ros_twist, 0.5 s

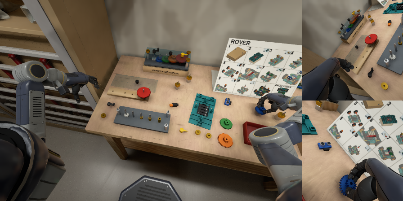R 606 -474 52, 0 0 -100, 95 32 0, 18, tips 15 31 123, 24 64 125, 6 64 125, -10 43 56, -22 42 50. L 439 386 164, 0 0 -100, -90 43 0, 90, tips 15 6 124, 24 -99 125, 7 -99 125, -10 -40 66, -21 -39 59. Base. Head 12 55. Camera 104 15 685, 56 12 -82, 21 -98 0

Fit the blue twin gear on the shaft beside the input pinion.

right_twist: {linear: {x: -0.005, y: 0.011, z: 0.030}, angular: {x: 0.00, y: 0.00, z: 0.00}}
right_gripper: {position: 0.003}
right_thumb: {thumb_x: 0.000, thumb_y: 0.000, thumb_z: 0.000}
right_index: {index_x: 0.000, index_y: 0.000, index_z: 0.000}
right_middle: {middle_x: 0.000, middle_y: 0.000, middle_z: 0.000}
right_ring: {ring_x: 0.000, ring_y: 0.000, ring_z: 0.000}
right_little: {little_x: 0.000, little_y: 0.000, little_z: 0.000}
left_twist: {linear: {x: 0.000, y: 0.000, z: 0.000}, angular: {x: 0.00, y: 0.00, z: 0.00}}
left_gripper: {position: 0.090}
left_thumb: {thumb_x: 0.000, thumb_y: 0.000, thumb_z: 0.000}
left_index: {index_x: 0.000, index_y: 0.000, index_z: 0.000}
left_middle: {middle_x: 0.000, middle_y: 0.000, middle_z: 0.000}
left_ring: {ring_x: 0.000, ring_y: 0.000, ring_z: 0.000}
left_little: {little_x: 0.000, little_y: 0.000, little_z: 0.000}
cmd_vel: {linear: {x: 0.000, y: 0.000}, angular: {z: 0.000}}
head: {pan: 0.00, tilt: 0.00}
